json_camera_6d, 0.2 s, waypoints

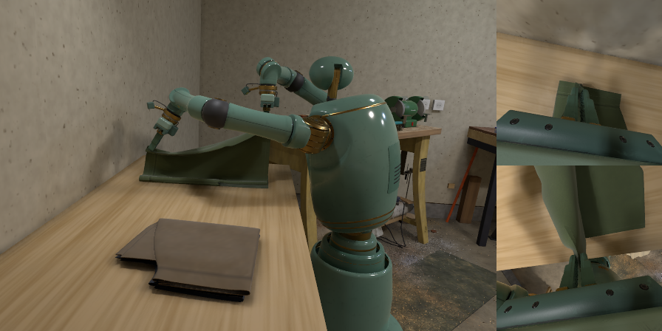R 65 -143 1328, -5 99 16, 3 -16 99, 7. L -362 -71 1341, -55 82 15, 3 -16 99, 7. Base. Camera 1231, 6 -96 -27
{"right": {"position": [0.065, -0.143, 1.328], "rotation": [-0.998, -0.055, 0.018, 0.027, -0.163, 0.986], "gripper": 0.007}, "left": {"position": [-0.362, -0.071, 1.341], "rotation": [-0.836, -0.545, -0.063, 0.029, -0.158, 0.987], "gripper": 0.007}, "base": [0.000, 0.000, 0.000]}

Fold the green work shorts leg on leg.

{"right": {"position": [0.064, -0.151, 1.303], "rotation": [-0.998, -0.060, 0.017, 0.025, -0.137, 0.990], "gripper": 0.008}, "left": {"position": [-0.363, -0.076, 1.327], "rotation": [-0.833, -0.550, -0.058, 0.018, -0.131, 0.991], "gripper": 0.007}, "base": [0.000, 0.000, 0.000]}
